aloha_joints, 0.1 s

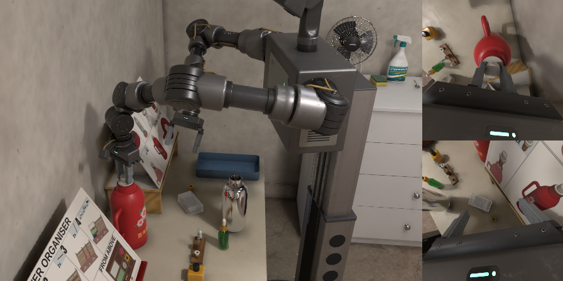R joints 87 54 -117 132 -30 -28 -87, 430 -194 1066, 33 47 -82, 82 -57 0, 110. L joints 103 -4 -130 61 -58 30 -158, 629 65 1114, 0 -1 -100, 67 -74 0, 32. Torso joints 930. Base. Camera 525 1297 1955, -12 -86 -50, -99 13 1
[1.798, -0.077, -2.274, 1.071, -1.006, 0.532, -2.756, 0.29, 1.511, 0.943, -2.045, 2.302, -0.531, -0.490, -1.516, 1.00, 0.930, 0.000, 0.000, 0.000]

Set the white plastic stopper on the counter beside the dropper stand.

[1.805, -0.075, -2.274, 1.072, -1.010, 0.538, -2.759, 0.00, 1.511, 0.942, -2.045, 2.302, -0.531, -0.491, -1.515, 1.00, 0.930, 0.000, 0.000, 0.000]
